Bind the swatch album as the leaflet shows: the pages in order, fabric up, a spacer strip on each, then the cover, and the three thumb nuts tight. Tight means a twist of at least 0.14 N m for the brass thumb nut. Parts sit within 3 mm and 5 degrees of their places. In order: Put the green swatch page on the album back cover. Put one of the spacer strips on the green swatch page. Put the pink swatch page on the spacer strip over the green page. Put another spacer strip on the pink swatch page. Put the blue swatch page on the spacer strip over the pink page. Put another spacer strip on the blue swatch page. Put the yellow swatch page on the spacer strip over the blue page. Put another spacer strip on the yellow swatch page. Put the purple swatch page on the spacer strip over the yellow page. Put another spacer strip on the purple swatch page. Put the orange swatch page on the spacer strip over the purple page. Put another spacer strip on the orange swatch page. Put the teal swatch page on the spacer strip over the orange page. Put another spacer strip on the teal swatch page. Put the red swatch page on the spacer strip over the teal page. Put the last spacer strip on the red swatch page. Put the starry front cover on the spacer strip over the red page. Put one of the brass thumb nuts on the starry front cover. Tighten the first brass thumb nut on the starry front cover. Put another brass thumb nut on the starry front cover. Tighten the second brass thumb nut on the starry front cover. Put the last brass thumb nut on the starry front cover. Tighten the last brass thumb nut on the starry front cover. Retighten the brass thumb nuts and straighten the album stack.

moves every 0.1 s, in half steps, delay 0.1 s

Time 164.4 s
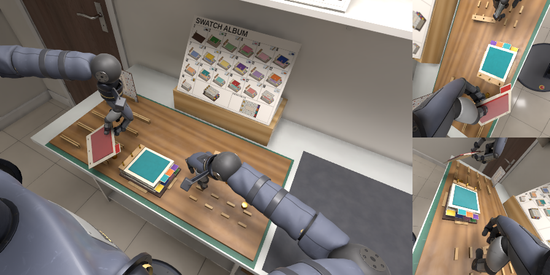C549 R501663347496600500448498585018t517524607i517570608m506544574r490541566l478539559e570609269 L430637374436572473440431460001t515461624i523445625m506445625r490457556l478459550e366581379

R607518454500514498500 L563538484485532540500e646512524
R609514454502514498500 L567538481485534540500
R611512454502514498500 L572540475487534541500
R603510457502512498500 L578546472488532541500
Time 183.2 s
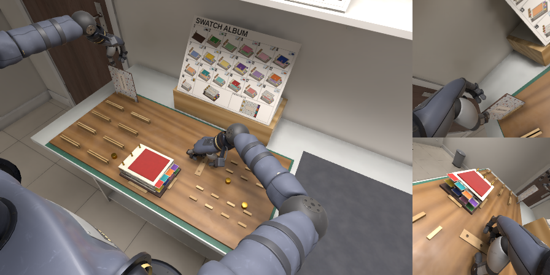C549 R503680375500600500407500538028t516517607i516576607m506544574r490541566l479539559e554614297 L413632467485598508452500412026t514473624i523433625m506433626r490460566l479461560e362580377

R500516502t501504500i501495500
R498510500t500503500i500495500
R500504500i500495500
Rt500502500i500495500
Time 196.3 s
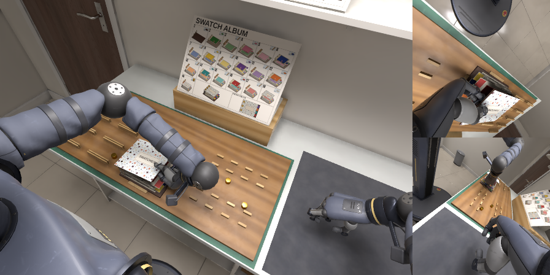C549 R588656309500600500412500548017t517524607i517569607m506543574r490540566l479539560e575593233 L466660357424511564494401509000t515462624i524447625m505448625r490457556l478458551e443599368

R500500500 L500498500497500496500
L498498502497500494500
L498498502497498492500e495482507
L498498502495498491500
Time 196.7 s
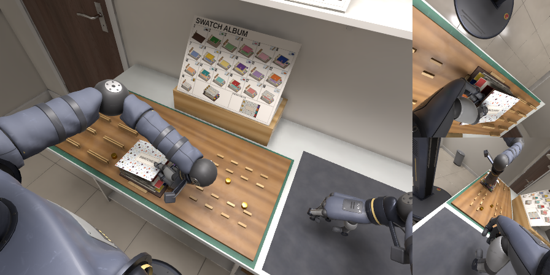C549 R588656309500600500412500548017t517524607i517569607m506543574r490540566l479539560e575593233 L466660357424516563490401512000t515462624i524447625m505448625r490457556l478458551e441598370

L498498502495500493500e495476507
hold
hold
hold
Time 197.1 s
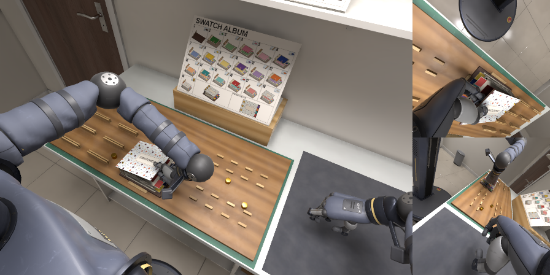C549 R588656309500600500412500548017t517524607i517569607m506543574r490540566l479539560e575592233 L466660357425521563485402515000t515462624i524447625m505448625r490457556l478458551e440594371

hold
L498500500500500498500
Lt499486495i499505498m500507496
L500498500t500495499i500502500m500503499
L500496500t500501500i500499500m500499500e504488499
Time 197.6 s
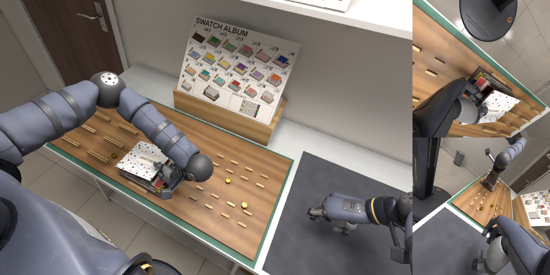C549 R588656309500600500412500548017t517524607i517569607m506543574r490540566l479539560e575592233 L466660357425522563484402515000t515462624i524447625m505448625r490457556l478458551e440594371

L502494498t500502500i500498500m500498500e511486495
L507494495t500503500i500496500m500497500e509494495
L520494487t500504500i500496500m500496500e509514491
L533492480t500511500i500488500m500486500r500502504l500502504e519528482
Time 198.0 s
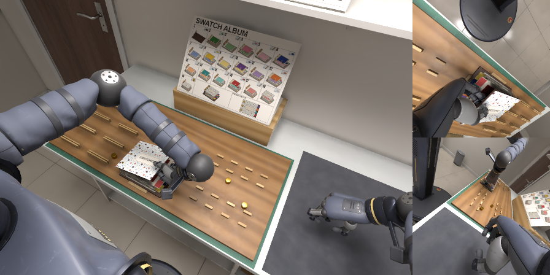C549 R588656309500600500412500548017t517524607i517569607m506543574r490540566l479539560e575593233 L467659356425522563484402514004t515464624i524445625m506446625r490457556l478458551e441592371

L546490474t500512500i500486500m500485500r500501504l500501503e528538473
L552482471r500502507l501502506e535526468
L542466475r500500504l500500503e531494476
L526456485m501498500r500500503l500500503e526468485
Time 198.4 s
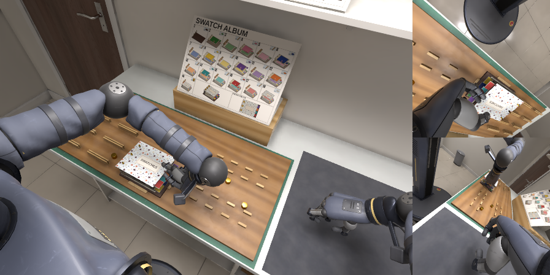C549 R588656309500600500412500548017t517524607i517569607m506543574r490540566l479539560e575592233 L476656351425522562484402515030t515476624i524431625m506431625r490459560l478460555e446598366

L525472491499494492500r500500502l500500502e509482495
L536494491497486479500r500500502
L563512484496478469500r500500502
L588518479495472461500l500500501
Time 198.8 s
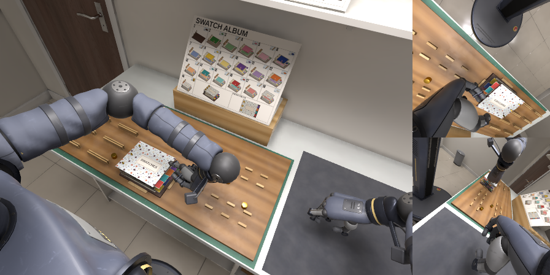C549 R588656309500600500412500548017t517524607i517569607m506543574r490540566l479539560e575592233 L484651348423530557473405514034t515478624i524429625m507429625r490459564l478460558e451595363

L592516478496468455500r500501501
L580514478496468453500r500501501l501501501
L563514484496468453500
L552512489496468453500
